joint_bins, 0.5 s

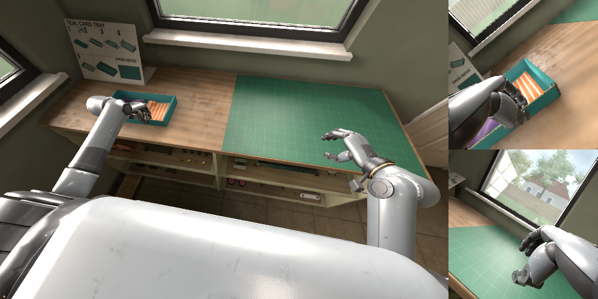R joints -30 21 13 143 49 -50 -10, 446 -299 971, 45 26 -85, 85 16 50, 41, tips 17 18 123, 26 76 125, 6 76 125, -15 76 121. L joints -1 44 5 96 47 -58 -1, 544 479 844, 3 -5 -100, -100 1 -3, 0, tips 17 -38 123, 24 -53 124, 6 -53 124, -13 -52 121. Torso joints 683. Base. Head 10 60. Camera 116 12 1421, 49 9 -87, 17 -98 0

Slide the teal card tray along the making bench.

128 128 128 128 128 128 128 109 128 128 128 128 128 128 128 128 128 128 128 128 141 135 131 102 145 131 109 0 128 128 128 128 128 128 128 128 128 128 128 128 128 128 128 128 128 128
